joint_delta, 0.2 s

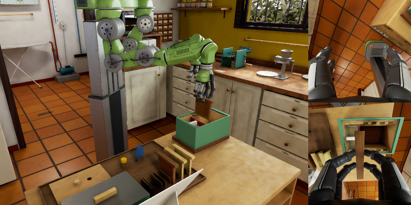R joints -11 4 85 16 49 -133 2, 557 -106 283, -1 -1 -100, 52 85 -1, 15, tips 18 -15 147, 18 16 146, -18 16 146, -18 -15 146. L joints 27 -39 94 57 59 -146 122, 395 355 256, 0 0 -100, 0 -100 0, 126, tips 18 74 147, 18 -74 147, -18 -74 147, -18 74 147. Torso joints 838. Base. Camera 787 -1255 725, -38 85 -38, 92 40 -1

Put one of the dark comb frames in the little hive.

R461546466480490519526485t500510496i500485494m500486494r500513494 L500500500500501500500500 B500500500
